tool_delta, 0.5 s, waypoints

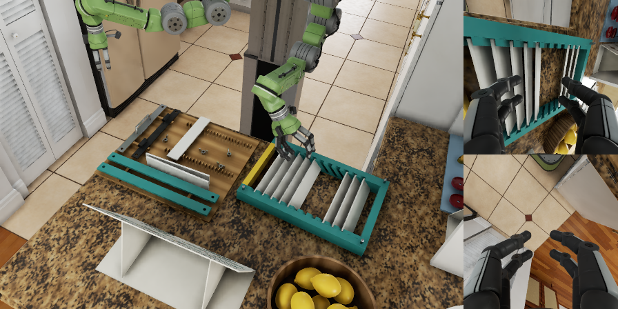R -492 912 1370, 0 100 0, 29 0 -96, 29, tips 18 -23 147, 18 23 147, -18 23 147, -18 -22 146. L 258 938 917, 50 81 -29, 72 -58 -39, 65, tips 18 41 147, 18 -39 147, -18 -40 147, -18 40 147. Base. Camera 1053, 2 72 69, 100 -3 0

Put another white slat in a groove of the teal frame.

R500500500i500500500m500500500r500500500 L495336387535501498515t500507500i500491500m500492500r500509500 B500500500
